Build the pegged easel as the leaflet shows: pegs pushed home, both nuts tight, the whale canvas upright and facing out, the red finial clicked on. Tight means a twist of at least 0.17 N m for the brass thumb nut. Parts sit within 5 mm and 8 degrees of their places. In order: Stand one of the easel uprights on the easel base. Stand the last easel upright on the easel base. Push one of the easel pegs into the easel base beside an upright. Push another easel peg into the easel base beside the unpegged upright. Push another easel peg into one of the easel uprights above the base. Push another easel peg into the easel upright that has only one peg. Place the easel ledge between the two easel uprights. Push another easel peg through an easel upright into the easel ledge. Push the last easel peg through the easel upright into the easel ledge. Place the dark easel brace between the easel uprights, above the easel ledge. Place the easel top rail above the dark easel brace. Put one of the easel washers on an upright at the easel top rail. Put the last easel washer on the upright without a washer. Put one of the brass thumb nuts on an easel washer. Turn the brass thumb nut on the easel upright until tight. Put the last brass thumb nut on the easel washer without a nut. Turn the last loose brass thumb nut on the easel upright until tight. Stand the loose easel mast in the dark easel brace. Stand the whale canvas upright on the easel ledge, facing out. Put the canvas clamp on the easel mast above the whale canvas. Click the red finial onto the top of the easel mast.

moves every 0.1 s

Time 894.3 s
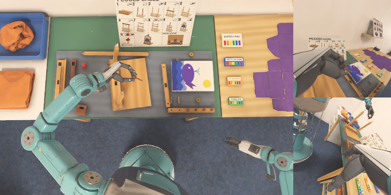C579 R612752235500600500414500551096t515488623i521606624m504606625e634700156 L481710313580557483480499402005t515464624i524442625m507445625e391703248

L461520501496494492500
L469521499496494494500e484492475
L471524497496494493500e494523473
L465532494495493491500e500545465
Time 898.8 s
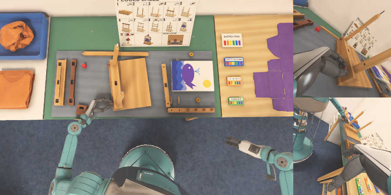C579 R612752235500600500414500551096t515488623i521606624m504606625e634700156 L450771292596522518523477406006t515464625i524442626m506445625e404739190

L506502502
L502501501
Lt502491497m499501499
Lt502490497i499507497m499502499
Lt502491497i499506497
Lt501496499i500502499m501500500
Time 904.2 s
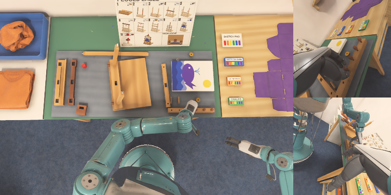C579 R612752235500600500414500551096t515488623i521606624m504606625e634700156 L557771284500600500451500413022t515472625i523435626m506435625e472733254

hold
hold
Lt500497500i500504500m500503500
Lt500495500i500506500m500505500
Lt500495500i500506500
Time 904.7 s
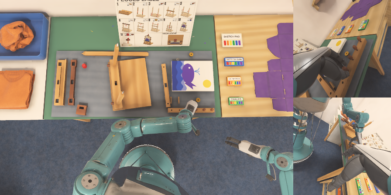C579 R612752235500600500414500551096t515488623i521606624m504606625e634700156 L557771284500600500451500413017t515470625i523438626m506437625e472734254

Lt500495500i500507500m500505500
Lt500495500i500506500m500505500
Lt500495500i500507500m500505500
Lt500499500i500504500m500501500
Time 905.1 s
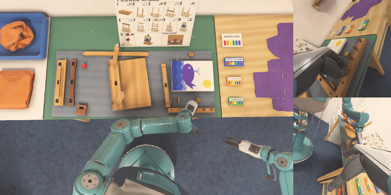C579 R612752235500600500414500551096t515488623i521606624m504606625e634700156 L557771284500600500451500413008t515466625i524444627m506442626e472734254

Lt500495498i499503498m500501499
L499501500t501491497i499504498m500503498
Lt501489497i499504498m500504498
Lt501492497i499504498m500503498
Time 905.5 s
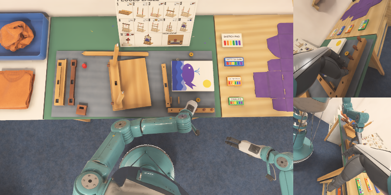C579 R612752235500600500414500551096t515488623i521606624m504606625e634700156 L556771284500600500451500413006t515464624i524445626m506442625e472734254

Lt501493498
L500494500
L500482500
L497468501500501496500e494492510
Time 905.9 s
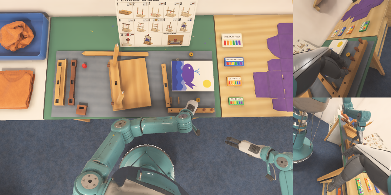C579 R612752235500600500414500551096t515488623i521606624m504606625e634700156 L556766284501600500450500413006t515464624i524445625m506442625e472733254

L491459503500502490500e481495512
L482454507500502485500e469499512
L475452508500502482500t501492498m500504499
L469452511500502482500t501491497i499505498m500505498
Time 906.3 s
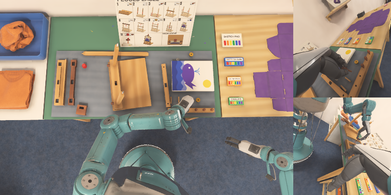C579 R612752235500600500414500551096t515488623i521606624m504606625e634700156 L549747287523597500449512415006t515464624i524445625m506442625e461732259

L466454513499502482500t501490497
L463456514499501482500
L461458515498499483500
L459460516497499484500
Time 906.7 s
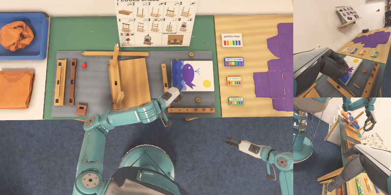C579 R612752235500600500414500551096t515488623i521606624m504606625e634700156 L536730292544590499452522415005t515464624i524445625m506442625e442732260

L458463517497498484500
L456466519496497485500
L455469520495497486500e457490492
L453473521495496486500
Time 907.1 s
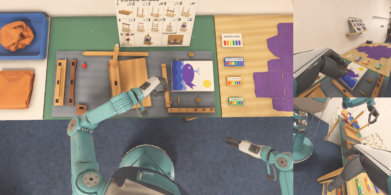C579 R612752235500600500414500551096t515488623i521606624m504606625e634700156 L519715300562578496461527412005t515464624i524446625m506442625e425729258

L450477522494495486500
L448483522493495487500t501494498i499503499m500504498
L448489523493495488500t501493498i499504499
L447496524492494488500i499503499
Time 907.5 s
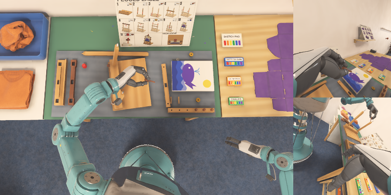C579 R612752235500600500414500551096t515488623i521606624m504606625e634700156 L495706310578562494474524407006t516464624i524446625m507442625e409725250

L447502525491493488500t501492498i499504499
L447508525491492489500t501491497e486504480
L448514524490492490500t501490497m499505498e492506483
L450520523489492491500i499505498
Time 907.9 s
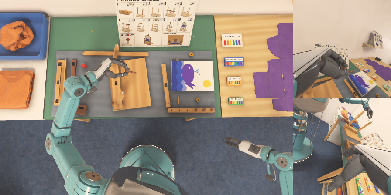C579 R612752235500600500414500551096t515488623i521606624m504606625e634700156 L474710321587548495487514402005t516464624i524445626m506442625e402726242

L452525523488492491500
L453529523487491491500
L455533522486491492500
L458536520486490492500
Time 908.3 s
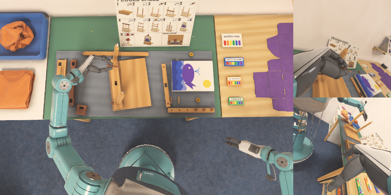C579 R612752235500600500414500551096t515488623i521606624m504606625e634700156 L454722330593536499500495400005t516464624i524446625m506442625e402728238

L461538520485490492500
L464539519485490493500
L468540519484490494500
L472541518484490494500
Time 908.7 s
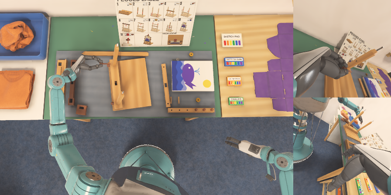C579 R612752235500600500414500551096t515488623i521606624m504606625e634700156 L440738338596526505513472405005t516464624i524446625m506442625e404729240

L477542517484490494500
L488539515485491495500
L501533513487492496500
L507523510491494498500
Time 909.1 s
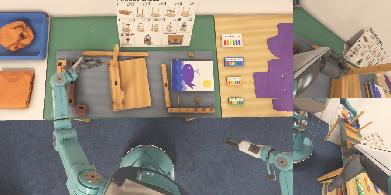C579 R612752235500600500414500551096t515488623i521606624m504606625e634700156 L437753345597520512520453414004t516464624i524446625m506442625e408728246

hold
L501503501499499500500t501492497i499503499
Lt501494498i499502499m500504498
hold
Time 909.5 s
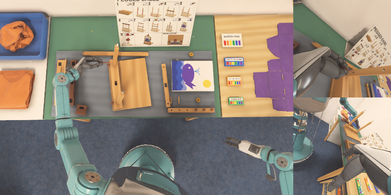C579 R612752235500600500414500551096t515488623i521606624m504606625e634700156 L437754345597520513521451416005t516464624i524446625m506442625e410729247

L501499501500500501500t500494498
L506499502500500504500m500504499
L510498504499500506500
L508499503
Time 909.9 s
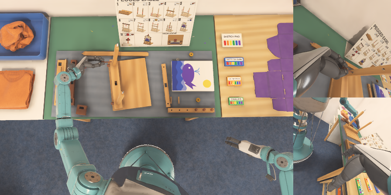C579 R612752235500600500414500551096t515488623i521606624m504606625e634700156 L440754346596526513524451416005t516464624i524446625m506442625e409728247

L503499502500500502500
hold
hold
L501501499
L502502499
